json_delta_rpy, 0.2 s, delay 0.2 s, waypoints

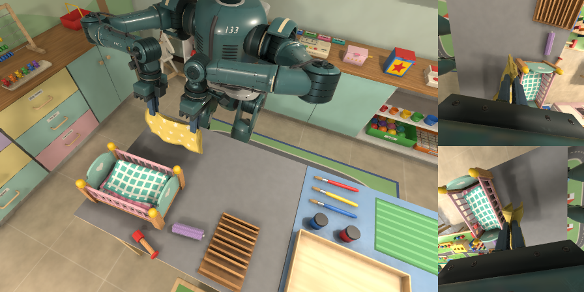R 432 -61 286, 17 0 -99, -98 -5 -17, 6. L 422 100 285, 17 1 -99, 98 6 17, 6. Base. Camera 806 393 846, -52 -27 -81, -50 86 4

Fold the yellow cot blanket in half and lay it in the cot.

{"right": {"position": {"x": 2.4, "y": -4.4, "z": 0.5}, "rotation": {"roll": -0.1, "pitch": 0.0, "yaw": -0.1}}, "left": {"position": {"x": 1.9, "y": -4.6, "z": 0.4}, "rotation": {"roll": 0.1, "pitch": 0.0, "yaw": -0.1}}, "base": {"forward": 0.0, "left": 0.1, "turn_left": 0.0}}
